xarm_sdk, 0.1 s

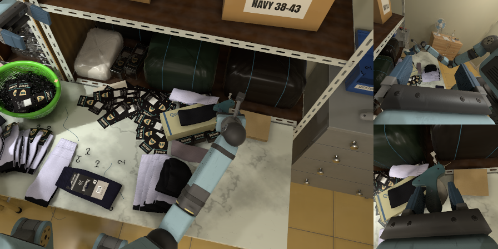R 689 -520 168, 75 11 -65, 13 -99 -1, 51. L 609 31 537, -21 -98 -7, -97 20 12, 94. Camera 110 -441 1170, 45 5 -89, 20 -98 4
right.set_servo_cartesian([688.5, -520.2, 167.8, -179.5, -49.1, 7.4])
right.set_gripper_position(461)
left.set_servo_cartesian([609.4, 31.2, 537.4, 120.1, -82.0, -42.0])
left.set_gripper_position(850)

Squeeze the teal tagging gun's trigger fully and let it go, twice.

right.set_servo_cartesian([706.4, -565.7, 150.7, -179.7, -49.6, 0.5])
right.set_gripper_position(447)
left.set_servo_cartesian([609.3, 31.3, 537.2, 119.9, -82.0, -41.8])
